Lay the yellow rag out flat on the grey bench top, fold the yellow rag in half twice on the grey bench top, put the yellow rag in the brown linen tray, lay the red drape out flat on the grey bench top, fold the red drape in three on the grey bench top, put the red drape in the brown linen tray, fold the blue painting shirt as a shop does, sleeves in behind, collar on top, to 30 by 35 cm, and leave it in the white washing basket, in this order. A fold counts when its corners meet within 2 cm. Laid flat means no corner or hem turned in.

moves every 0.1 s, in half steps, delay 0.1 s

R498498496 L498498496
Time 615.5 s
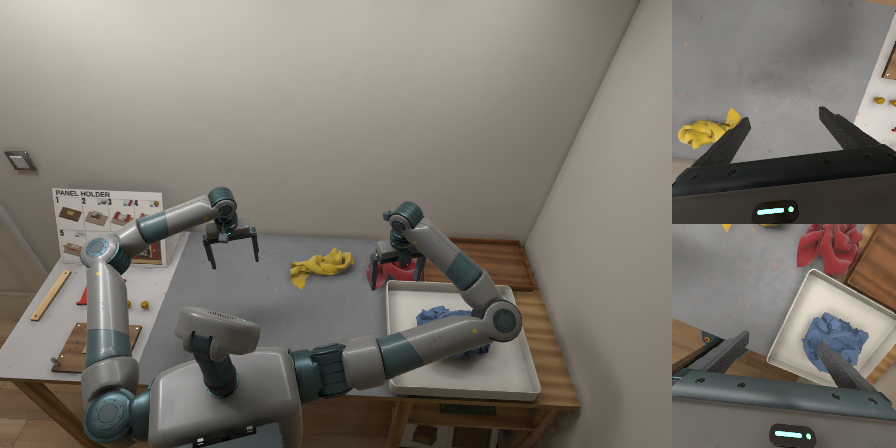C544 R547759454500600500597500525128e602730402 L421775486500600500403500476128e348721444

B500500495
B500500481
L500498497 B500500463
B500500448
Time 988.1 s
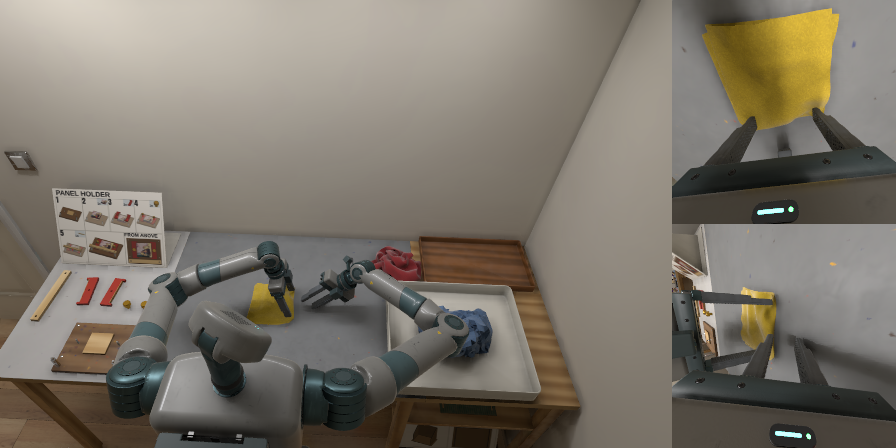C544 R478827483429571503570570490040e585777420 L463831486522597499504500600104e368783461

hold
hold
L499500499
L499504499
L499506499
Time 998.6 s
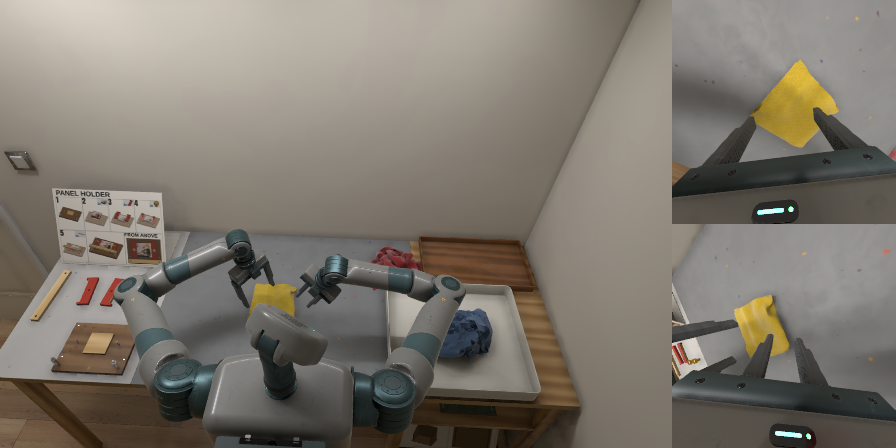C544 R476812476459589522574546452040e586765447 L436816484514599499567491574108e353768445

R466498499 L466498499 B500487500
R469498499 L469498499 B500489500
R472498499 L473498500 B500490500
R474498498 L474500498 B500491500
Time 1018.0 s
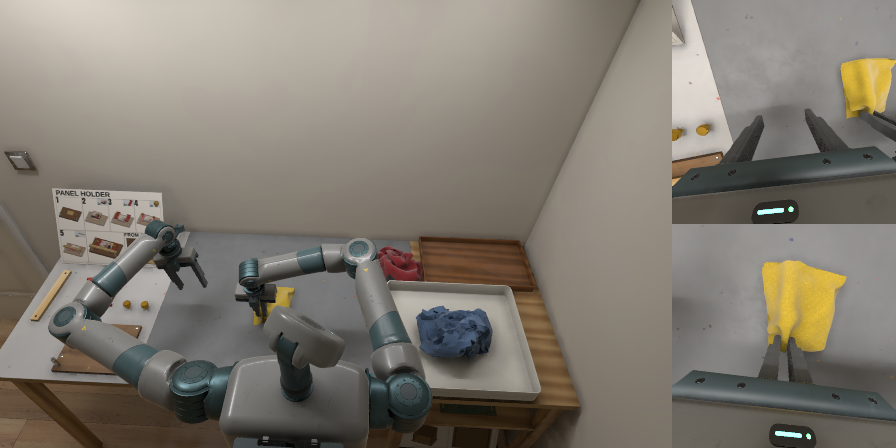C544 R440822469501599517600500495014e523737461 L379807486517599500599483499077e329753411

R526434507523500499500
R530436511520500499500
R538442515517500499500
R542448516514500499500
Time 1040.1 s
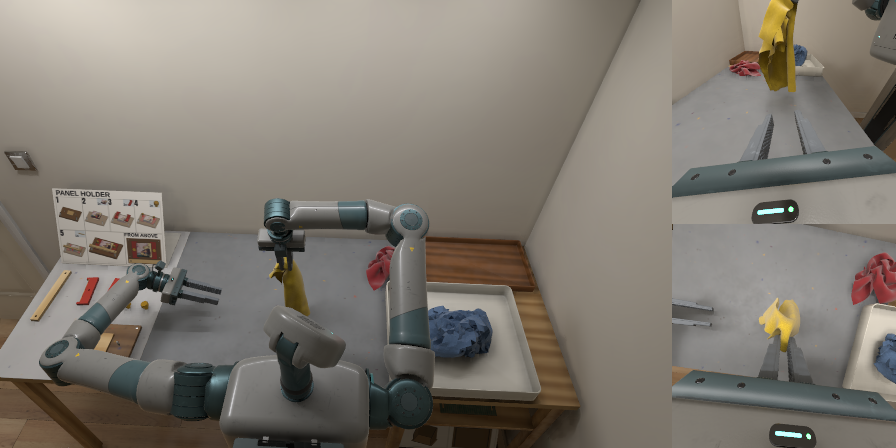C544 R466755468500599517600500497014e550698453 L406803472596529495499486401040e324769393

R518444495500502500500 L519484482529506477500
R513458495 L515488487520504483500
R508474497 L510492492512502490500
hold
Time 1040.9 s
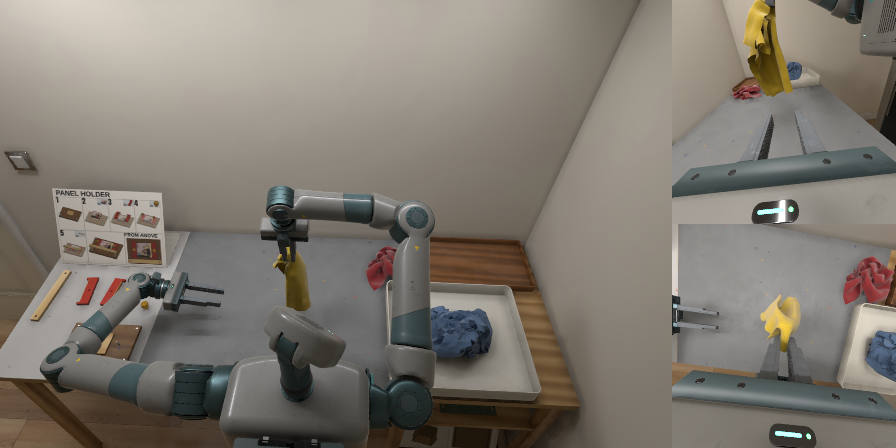C544 R468747467501599517600500496014e552694451 L408801470598518496496501400040e325772391

hold
hold
hold
hold
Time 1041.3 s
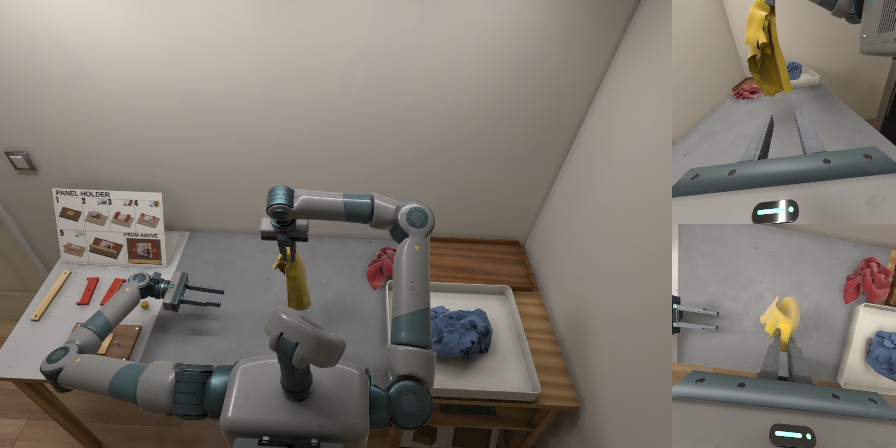C544 R468747467501599517600500496014e552694451 L408801470598518496496500400040e325772391

hold
hold
hold
hold
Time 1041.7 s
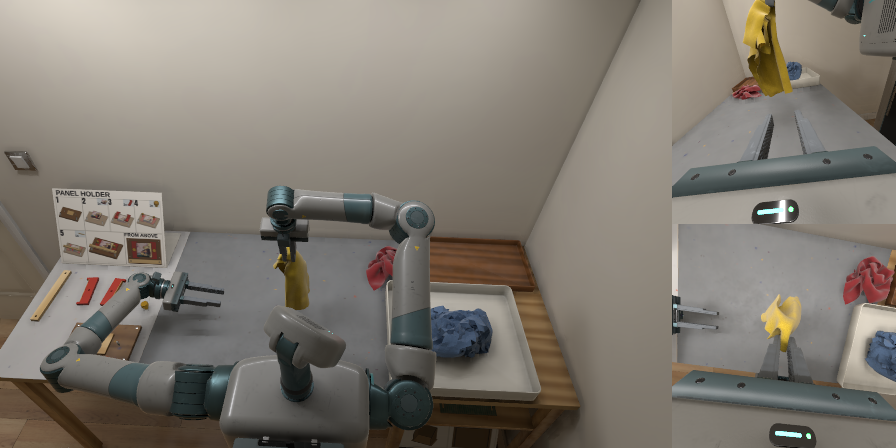C544 R468747467501599517600500496014e552694451 L408801470598518496496500400040e325772391

hold
hold
hold
hold
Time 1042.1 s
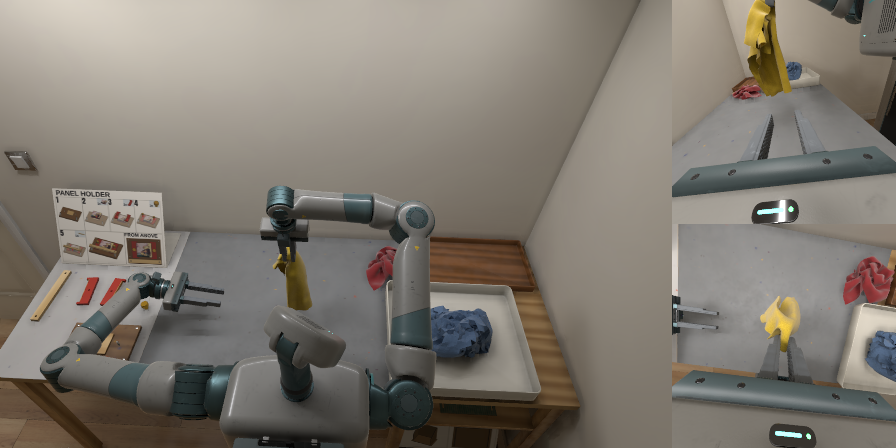C544 R468747467501599517600500496014e552694451 L408801470598518496496500400040e325772391

hold
hold
hold
hold
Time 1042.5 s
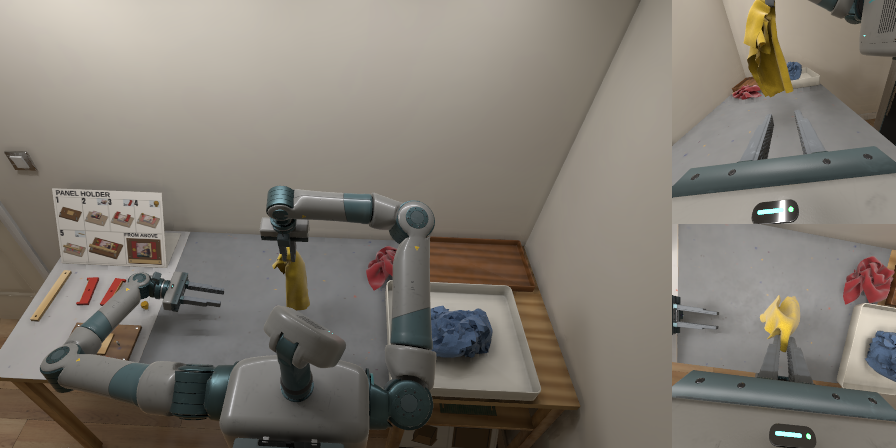C544 R468747467501599517600500496014e552694451 L408801470598518496496500400040e325772391

hold
hold
hold
hold
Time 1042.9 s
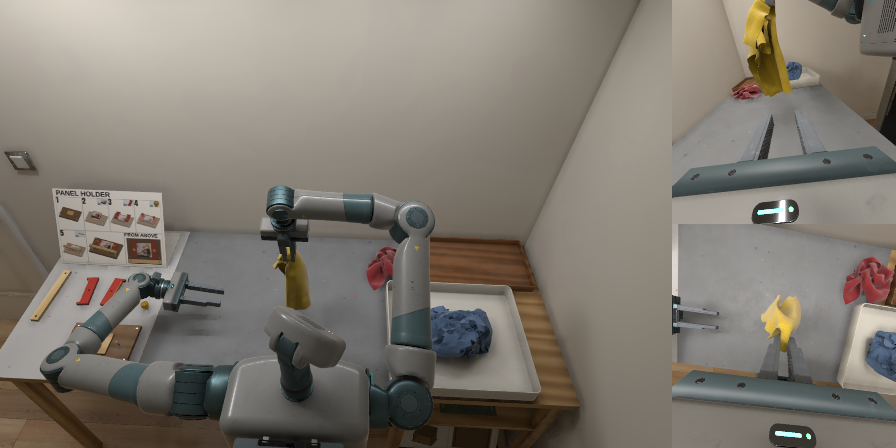C544 R468747467501599517600500496014e552694451 L408801470598518496496500400040e325772391

hold
R501496499500494500500 L507498498
R501496499499486499500 L511498499500502500500
R501494499497476497500 L520500502500504500500
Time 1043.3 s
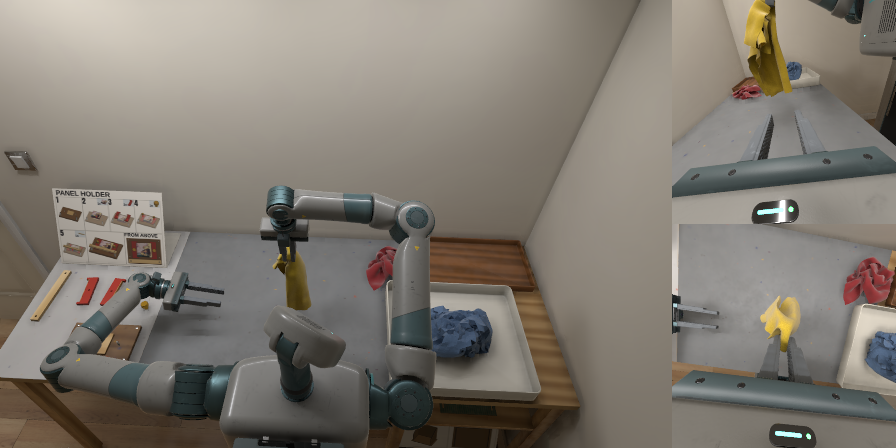C544 R468747467500599517600500498014e552694451 L408801470598518496496500400040e325772391

R503494497495466493500 L526502504501506501500
R503492497495460493500 L529504504501508501500
R504492498495456493500 L530504503500508503500
R504492498494456495500e494508503 L533504503499508501500
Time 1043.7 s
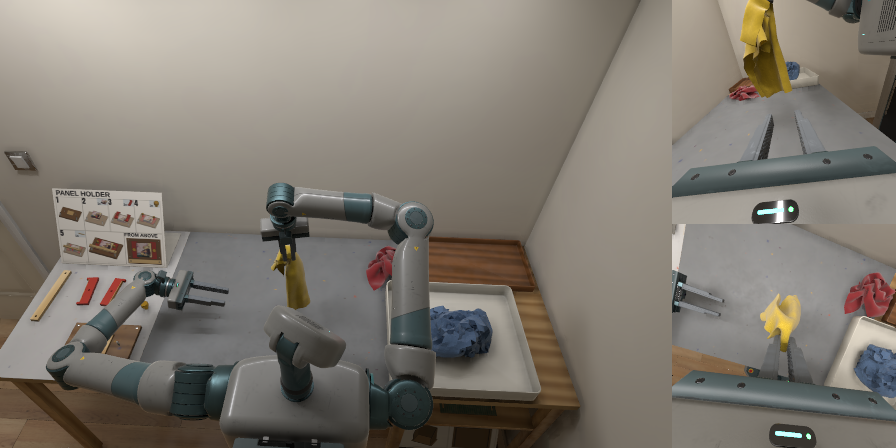C544 R468746467501599514598497519014e551696452 L413802471598518492491501400040e327776394

R503492497494456495500e497494497 L534502504500508500500
R501490496494456495500e497484492 L536504503500508500500
R501490496494454495500 L536502503500508500500
R501492496493454496500 L536502503500508500500
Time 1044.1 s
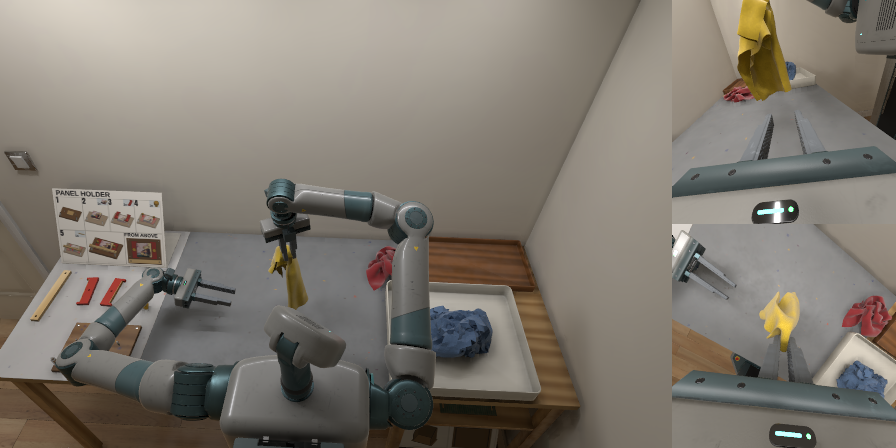C544 R468745467501599511591495540014e551695452 L417803472598518488488500401040e329778398

R503492497494456497500e496506504 L536500503
R504492498494456497500e496496499 L534502504500506500500
R504490498494456497500e497486492 L533502503500508500500
R501490496494454497500 L531504501500508500500e520514532
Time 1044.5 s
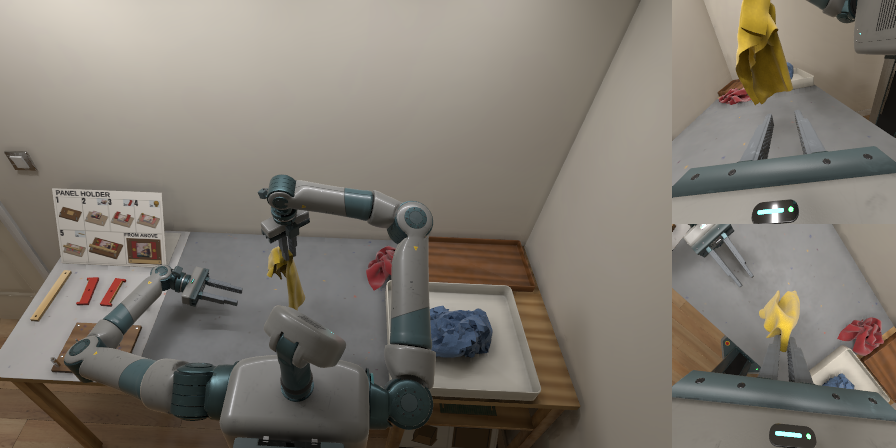C544 R468744467500600508578495562014e551695451 L423804472597518484484500401040e332781402

R500490497494454497500 L531504501500508500500
R500492497494456497500 L531502501500506500500
R501494496494456497500 L531502501500506500500
R501492496496456499500 L531502501500508500500
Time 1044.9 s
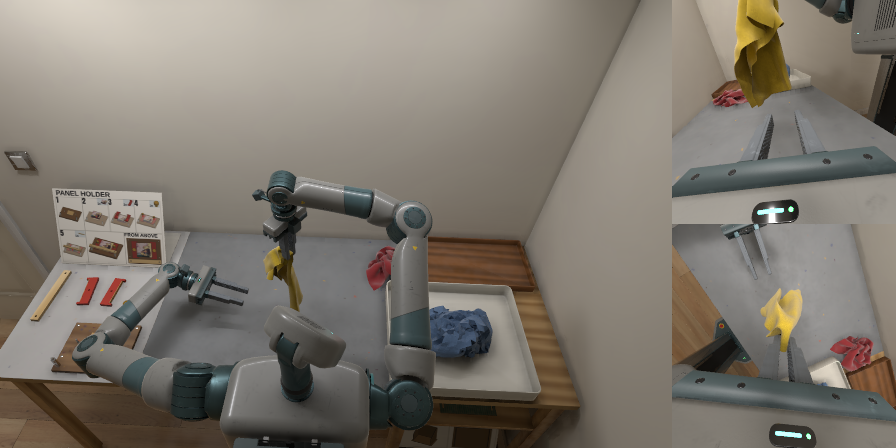C544 R468743467500600504557497582014e550695451 L428805473596518479479500402040e335784407

R501492496494456500500 L531500501500508500500
R503492497496464499500 L527500500
R503494497497474500500 L521500500500504500500
hold
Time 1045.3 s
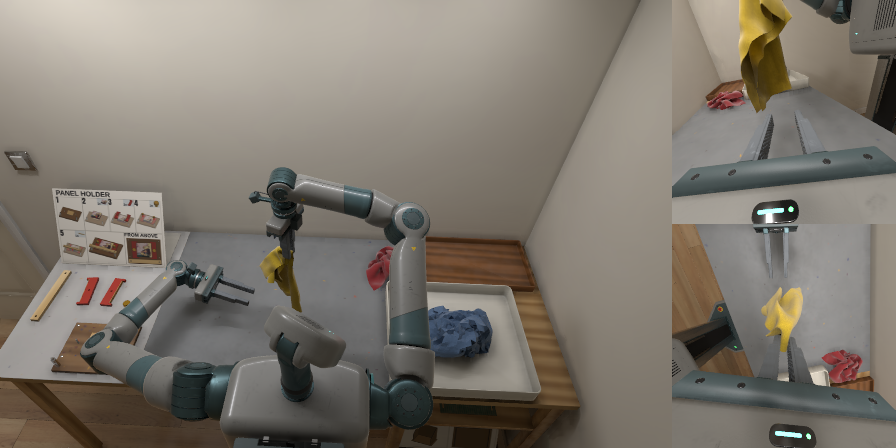C544 R468742467500600501540499592014e549697452 L432805473595518476476500403040e338785410

hold
R503498497500498500500
hold
hold
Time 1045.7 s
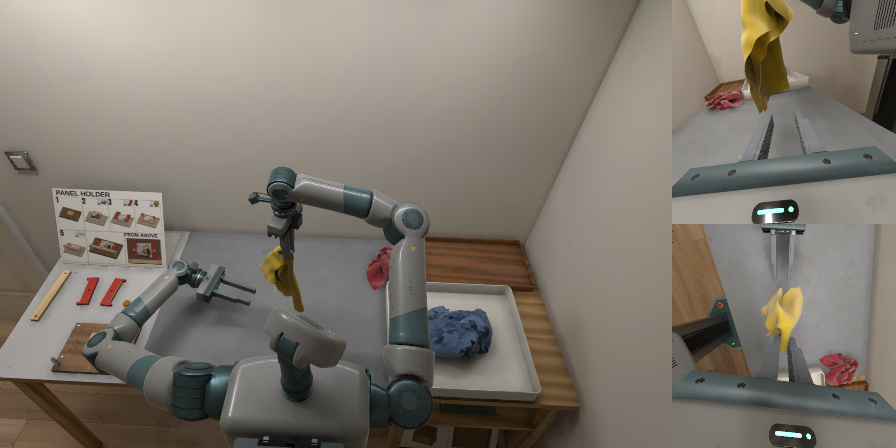C544 R468742467500600501536499593014e549697453 L433805473595517475475500403040e338786411

hold
hold
hold
hold
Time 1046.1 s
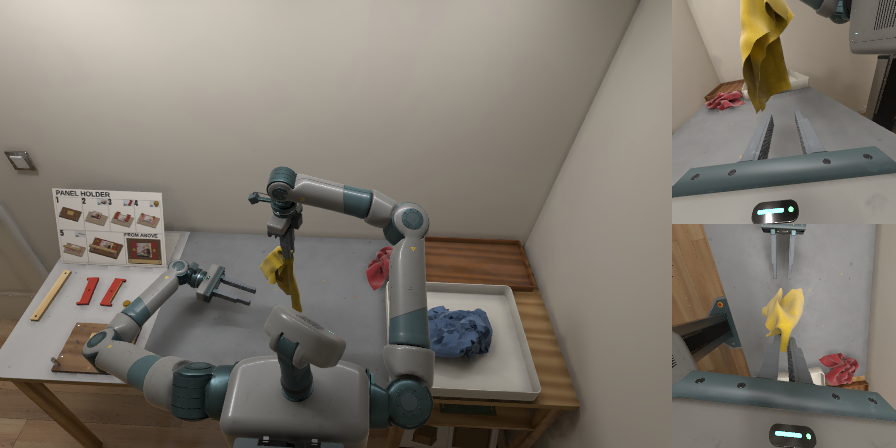C544 R468742467500600501536499593014e549697453 L433805474595517475475500403040e338786411

hold
hold
hold
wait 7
R503498497500506500500 L503498497500500500506
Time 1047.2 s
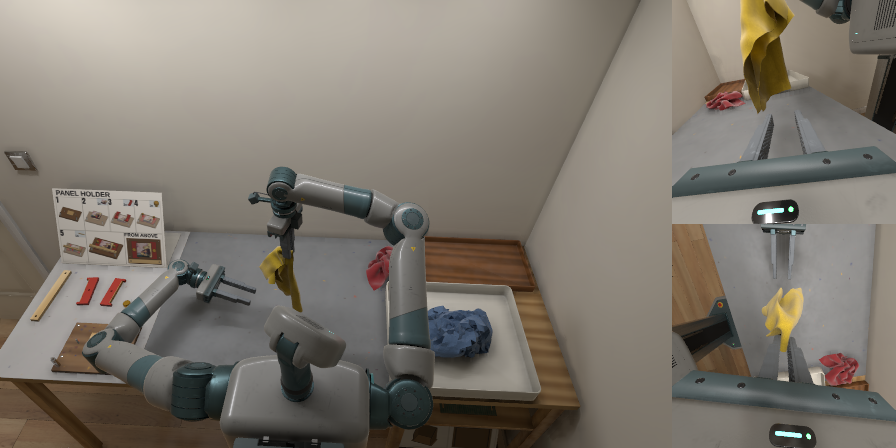C544 R468742467500600501536499593014e549697453 L433805474595517475475500403040e338786411

R503498497500514500500e500494497
R503498497500526500500 L503498497500498500500
R503498500500536500500 L503498497501496501500
R503498500499542501500 L503496494
